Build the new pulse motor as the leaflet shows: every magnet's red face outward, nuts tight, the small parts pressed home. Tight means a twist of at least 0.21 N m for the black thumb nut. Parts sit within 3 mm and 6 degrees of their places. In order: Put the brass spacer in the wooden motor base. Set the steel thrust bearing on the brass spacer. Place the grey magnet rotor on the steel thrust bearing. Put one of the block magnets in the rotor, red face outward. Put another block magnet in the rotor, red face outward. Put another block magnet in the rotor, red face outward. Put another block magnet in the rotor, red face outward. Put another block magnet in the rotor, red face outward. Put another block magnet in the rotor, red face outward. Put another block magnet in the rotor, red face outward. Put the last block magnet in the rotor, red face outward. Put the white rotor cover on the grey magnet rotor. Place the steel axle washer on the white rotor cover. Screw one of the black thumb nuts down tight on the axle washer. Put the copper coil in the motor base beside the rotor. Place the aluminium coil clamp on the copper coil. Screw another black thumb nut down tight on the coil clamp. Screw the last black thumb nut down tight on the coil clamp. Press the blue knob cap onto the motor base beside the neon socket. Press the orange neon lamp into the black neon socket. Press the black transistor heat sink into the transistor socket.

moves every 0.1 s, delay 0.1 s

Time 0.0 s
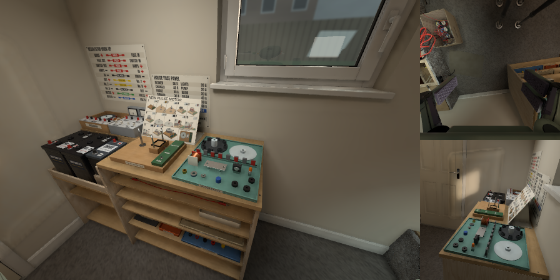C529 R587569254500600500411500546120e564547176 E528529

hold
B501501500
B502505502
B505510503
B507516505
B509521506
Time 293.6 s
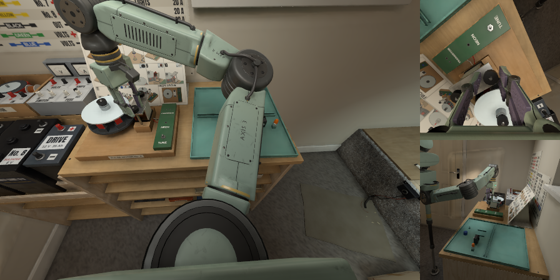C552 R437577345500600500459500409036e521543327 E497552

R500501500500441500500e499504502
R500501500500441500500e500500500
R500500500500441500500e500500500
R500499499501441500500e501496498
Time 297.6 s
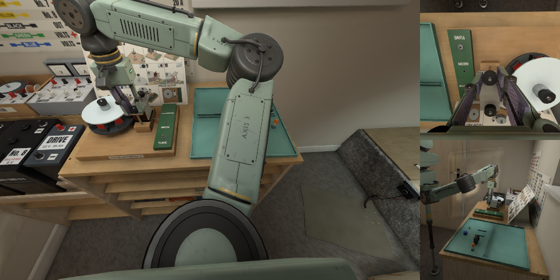C552 R437577344500600499400500506028e523535323 E497552

R500501501501559500500e500502501
R500500501501558500500e501502501
R500500501501558500500
R500500501501558500500
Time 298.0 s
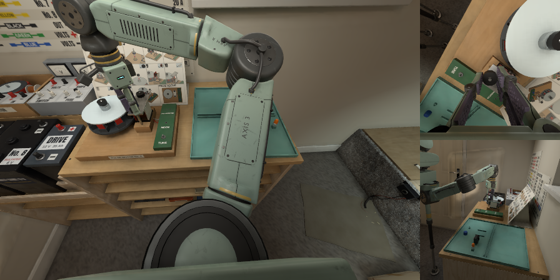C552 R437577344500600500442500581028e523535323 E497552

R500500501501544500500e501491495
R501500500501520500500
R501500500501504500500
hold
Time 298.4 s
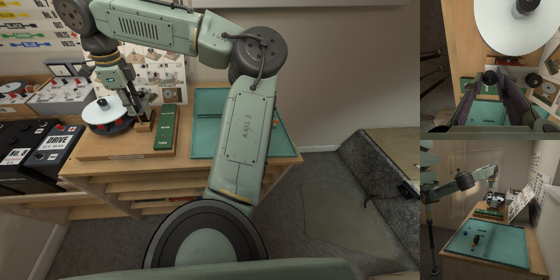C552 R437577344500600500488500599027e523532321 E497552

R501500500500500500515
R501500500500500500509
hold
hold
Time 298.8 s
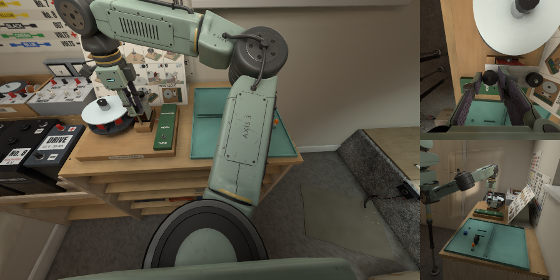C552 R437578344500600500489500599035e523532322 E497552

hold
R499500500500484500500
R499500501500460500500
R500500501500446500500e497518509
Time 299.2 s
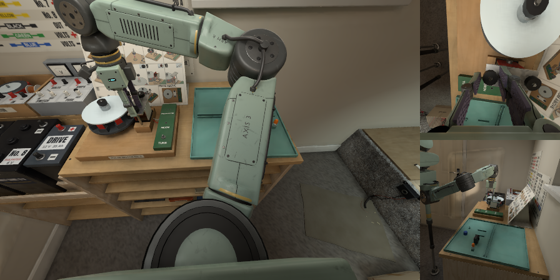C552 R437577344500600500472500596037e523533322 E497552

R500501500500441500500
R500500500501443500500
R500500500501442500500e496517508
R500500500500441499500e498505503
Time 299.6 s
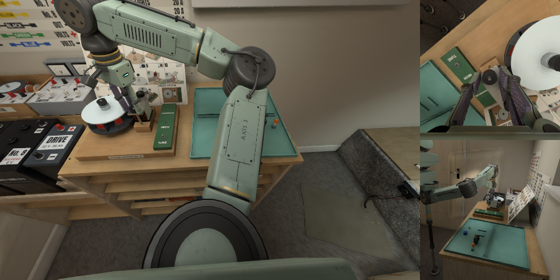C552 R437577345499600500408499540037e522542326 E497552

R500500500500441499500e498500501
R500500501500442500500e500498499
R501501501500441500500e501500499
R501500500500441500500e500502501
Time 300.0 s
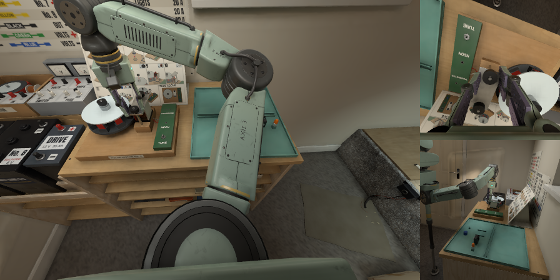C552 R437577345500600500412500453037e521543327 E497552

R500500500500442500500e500500500
R500501500500441500500e500500500
R500501500500441500500e500498499
R500500500500442500500e500502501
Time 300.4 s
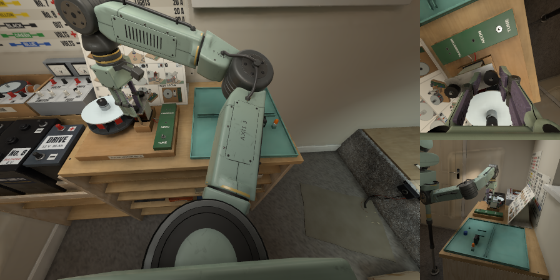C552 R437577345500600500480500402037e522544327 E497552

R500500500500442500500e500499500
R499500500500442500500e499501501
R499500500501441500500e500497499
R499500500500442500500e499501500
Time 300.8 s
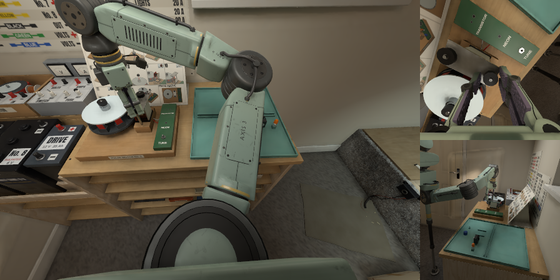C552 R437578345500600500563500423037e521544327 E497552

R500499500500442500500e500499499
R500500500500442500500e500501500
R500500499500442500500e499501501
R500500499500442500500e500500500
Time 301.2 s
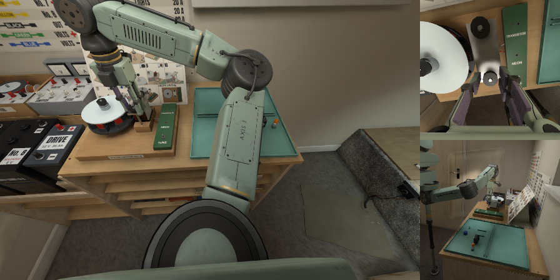C552 R437577345500600500600500500037e521543327 E497552

R500500500500441500500e501498499
R501500500500441500500e501498499
R500500499500442500480e499506503
R500500499500456500500
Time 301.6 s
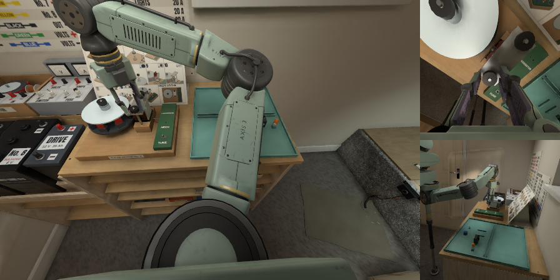C552 R437577344500600500564500577037e521543327 E497552

R499501500500480500500
R500500500
hold
hold
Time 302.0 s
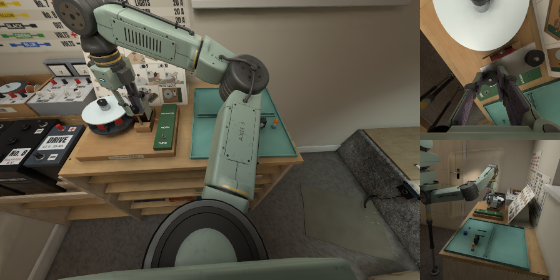C552 R437578344500600500539500592027e520546328 E497552

hold
hold
hold
R500500500500514500500e502494497
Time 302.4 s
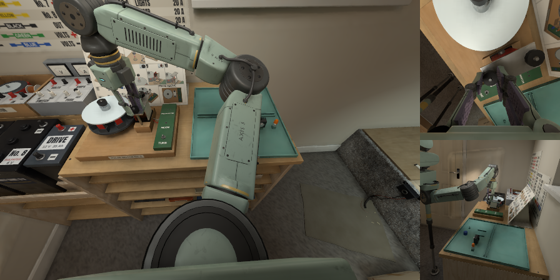C552 R437578344500600500540500592027e520546328 E497552

R500500500500535500500
R500499500500548500500e504485493
R500499500500551500500
R500499500500552500500e503482492
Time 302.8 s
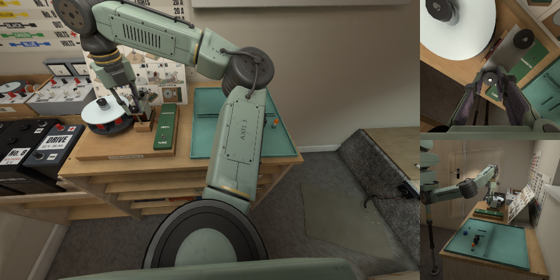C552 R437577344500600500582500558027e521542327 E497552

R500499500500552500500
R500499500500552500500
R500499500500553500500e501493496
R500499500500553500500
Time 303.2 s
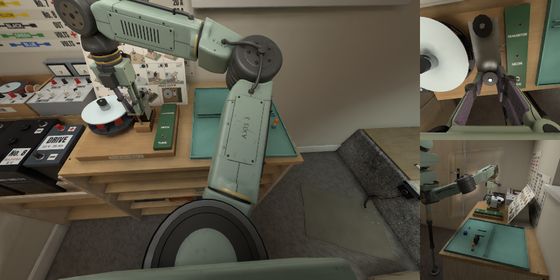C552 R437577344500600500599500483027e523536324 E497552

R500499500500552500500e500501501
R500499501500552500500
R499500501500552500500e499502501
R499500501500552500500
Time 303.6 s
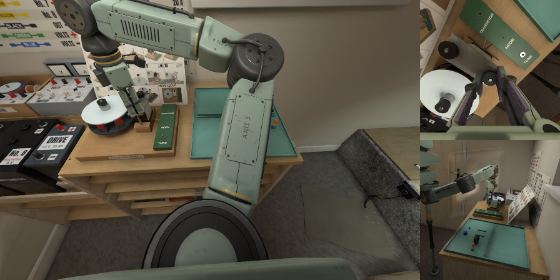C552 R437578344500600500557500418027e523535323 E497552

R499500502500552500500e498501501
R499500502500548500500
R499500501500541500500e499497499
R499499501500537500500e499503502
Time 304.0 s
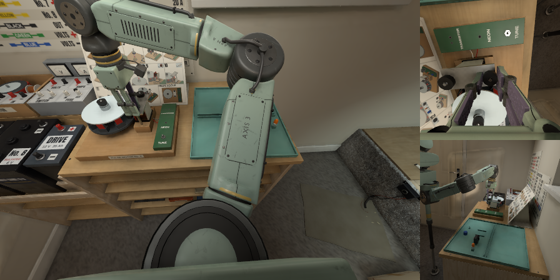C552 R437578344500600500487500401026e523535323 E497552

R499499501500536500500
R500500500500496500500e500499499
Re500499499
hold
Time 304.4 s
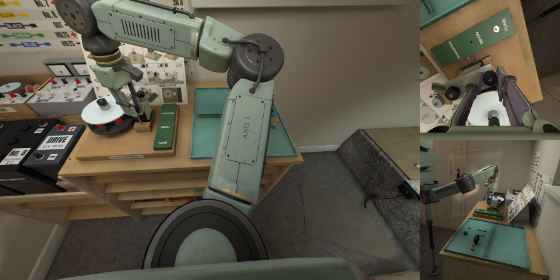C552 R437577344500600499470499405026e523535323 E497552

hold
hold
R500500500500511500500
R500500500500524500500e500504502
R500500500501531500500
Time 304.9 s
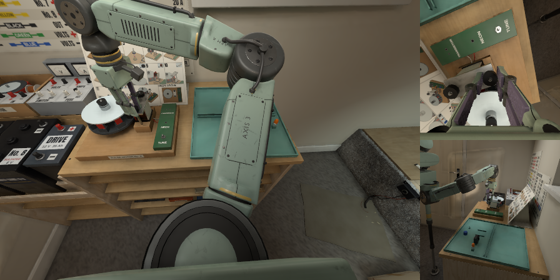C552 R437577344500600499466499406026e523534323 E497552

R500500500501531500500
R499500500501520500500
R499500501500508499500
hold
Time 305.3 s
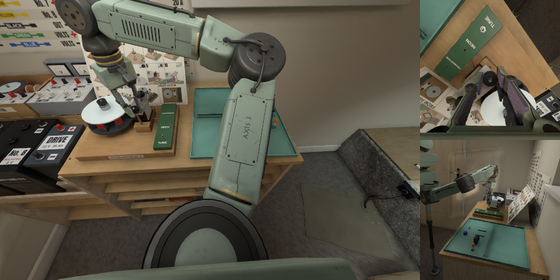C552 R437578344500600500434500425026e523534323 E497552

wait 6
R500500500500500500500
hold
hold
hold
R500500500500500500514
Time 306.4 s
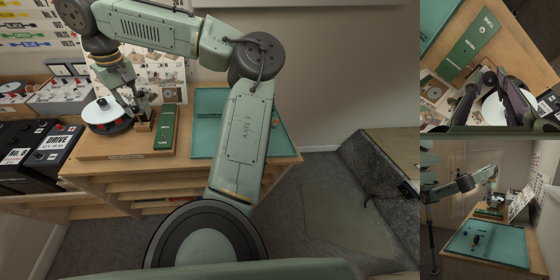C552 R437578344500600499433500426026e523534323 E497552

R500500500500500500512
hold
hold
hold
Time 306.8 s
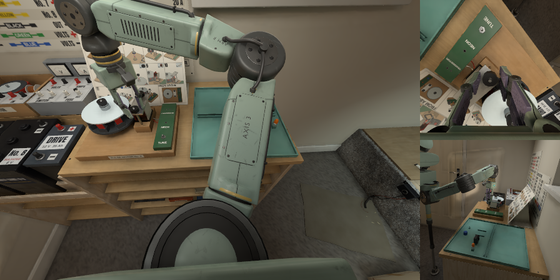C552 R437578344500600499433500426039e523534323 E497552

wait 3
R499493501500501500500
R499485503
R499483508500497500500
R500484515500491500500
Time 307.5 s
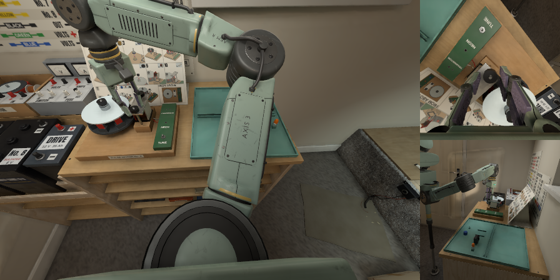C552 R437574345500600499433500426039e522533322 E497552

R499490526500483500500
R499496535500476500500e486508507
R498500538501474500500e484509508
R498501536501476500500e484509507
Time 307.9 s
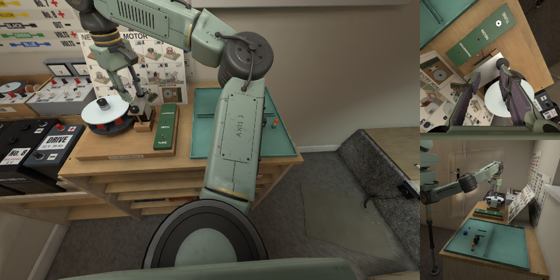C552 R437570355500600499452499412039e517535325 E497552

R498507525501483500500
R498513515501490500500
R499515505501496500500
R500514501
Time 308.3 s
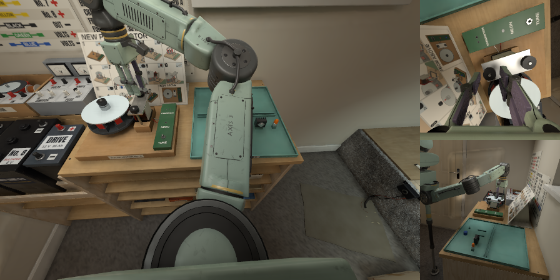C552 R436572366500600499477499403039e512539327 E497552

R500509500
R500503500500500500478
hold
hold
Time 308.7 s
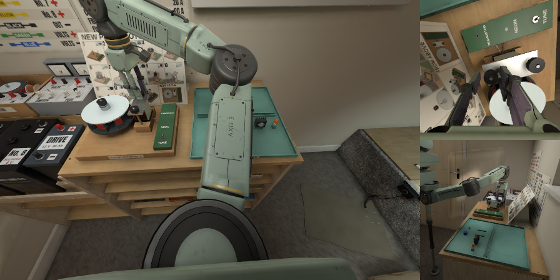C552 R436576367500600500478500403038e513541328 E497552

hold
hold
hold
hold
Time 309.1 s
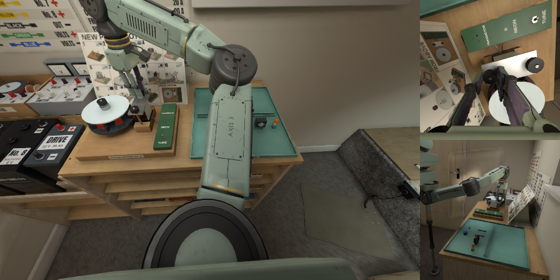C552 R436576366500600499478499402028e513541328 E497552

hold
hold
hold
R501500501500515500500
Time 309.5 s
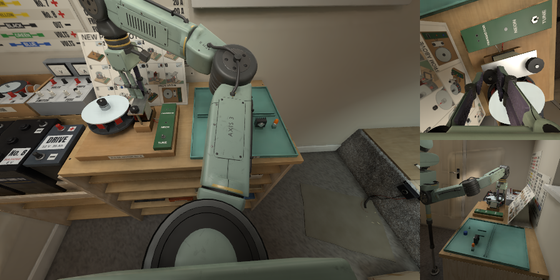C552 R436576366500600499478499402027e513541328 E497552

R501500500500529500500e502493497
R501500500500534500500
R501501500500534500500
R500500500500491500500e500501500
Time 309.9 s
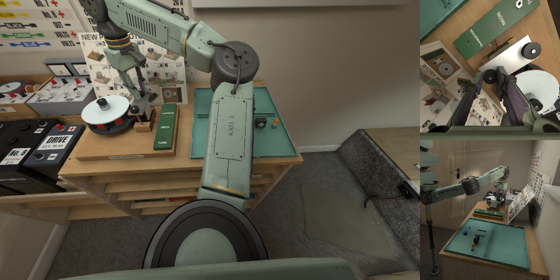C552 R436576366499600499443499418027e514539327 E497552

hold
hold
hold
hold
R500500500500512500500
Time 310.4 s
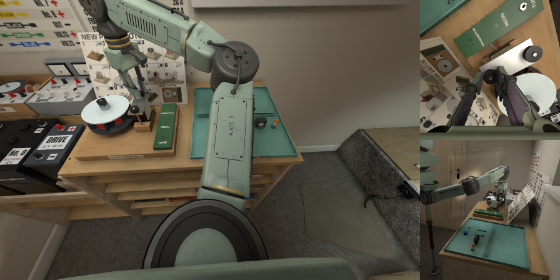C552 R436576366499600499454499411027e514539327 E497552

R500499500500525500500
R500499500500531500500e501493497
R500499500500529500500
R500499500500519500500
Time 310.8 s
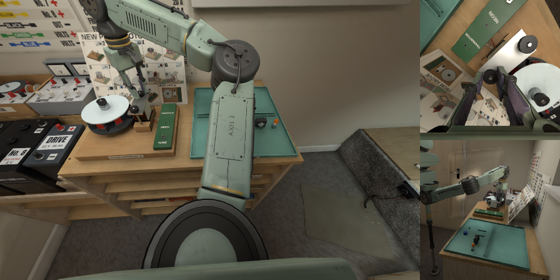C552 R436576366499600499431499428027e514538327 E497552

R500500501500508500500
hold
hold
hold
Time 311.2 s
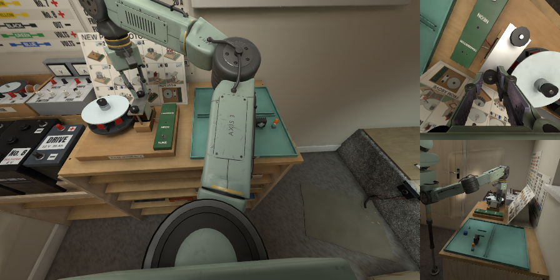C552 R436576366500600499420499440027e514537326 E497552

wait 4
R500500500500500500500
hold
hold
hold
R500500500500500500515
R500500500500500500512
hold
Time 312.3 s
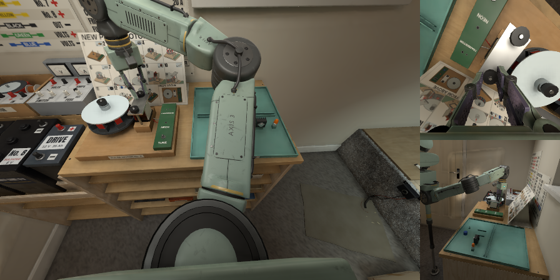C552 R436576366500600499420499440030e514537326 E497552

hold
hold
hold
R500493500
R501485500
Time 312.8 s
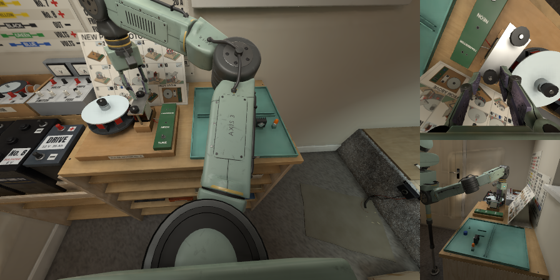C552 R436576366500600499420499440039e514537326 E497552

R507479497500501500500
R515479494
R530493489500502500500e530494490
R544508483500503500500e548500487
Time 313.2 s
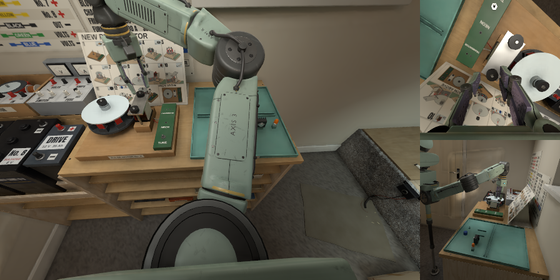C552 R439569365500600499419499441039e515534325 E497552

R553516481500503500500e556506484
R556518480499503500500e557509480
R555517480499503500500e554510476
R556517479499503500500e552512472
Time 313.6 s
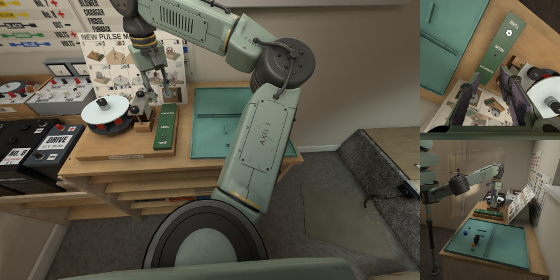C552 R460574357499600500417500445039e538536317 E497552

R559520478499504500500e552515468
R559521479499504500500e549518465
R560520478499504499500e547518460
R560518477499503499500e543518456
